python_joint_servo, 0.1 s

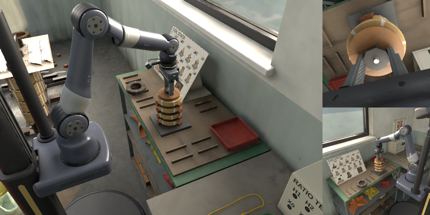R joints -11 29 84 0 66 -168, 500 88 211, 0 0 -100, 2 100 0, 41. Torso joints 531. Base. Camera 119 -799 881, 28 73 -62, 92 -39 -4
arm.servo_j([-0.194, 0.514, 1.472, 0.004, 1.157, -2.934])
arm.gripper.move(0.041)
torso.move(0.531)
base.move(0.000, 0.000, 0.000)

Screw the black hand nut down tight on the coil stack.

arm.servo_j([-0.194, 0.514, 1.473, 0.003, 1.160, -2.819])
arm.gripper.move(0.029)
